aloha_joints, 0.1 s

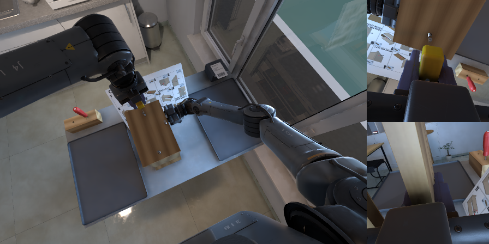R joints 44 19 -86 45 -8 64 38, 505 11 221, 0 100 0, 100 0 0, 20. L joints 111 9 -114 88 -70 22 -1, 504 25 454, 0 0 -100, -17 99 0, 26. Torso joints 658. Base. Camera 209 -21 963, 30 -13 -94, -40 -92 0
[1.943, 0.152, -1.985, 1.540, -1.226, 0.377, -0.026, 0.27, 0.761, 0.329, -1.505, 0.779, -0.142, 1.123, 0.655, 0.22, 0.658, 0.000, 0.000, 0.000]

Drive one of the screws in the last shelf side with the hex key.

[1.939, 0.153, -1.979, 1.534, -1.233, 0.375, 0.430, 0.00, 0.765, 0.332, -1.509, 0.787, -0.147, 1.116, 0.658, 0.00, 0.657, 0.000, 0.000, 0.000]
